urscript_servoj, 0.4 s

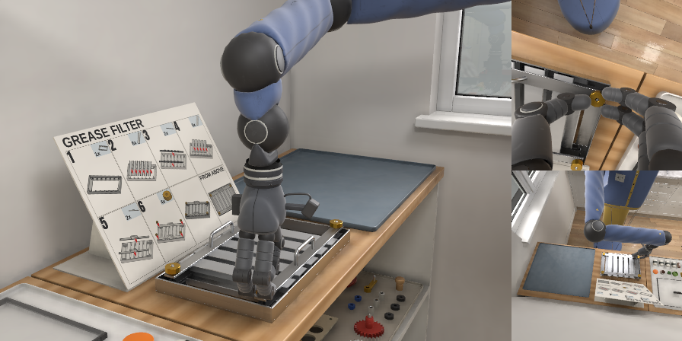R joints 83 -7 -103 100 -79 -9 89, 517 268 49, 0 0 -100, -30 96 0, 15, tips 0 -20 159, 15 17 161, -15 17 160. Torso joints 845. Base. Camera 56 973 488, 54 -80 -28, -83 -56 -1
servoj([1.4451, -0.1136, -1.7986, 1.7428, -1.3851, -0.1653, 1.5553])
rq_move(230)
set_thumb([0.000, -0.020, 0.159])
set_index([0.015, 0.017, 0.161])
set_middle([-0.015, 0.017, 0.160])
set_torso([0.845])
set_base([0.000, 0.000, 0.0000])

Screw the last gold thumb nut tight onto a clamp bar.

servoj([1.4351, -0.1131, -1.7893, 1.7418, -1.3986, -0.1774, 2.2902])
rq_move(254)
set_thumb([0.000, -0.013, 0.155])
set_index([0.015, 0.010, 0.158])
set_middle([-0.015, 0.012, 0.157])
set_torso([0.847])
set_base([0.000, 0.000, -0.0002])
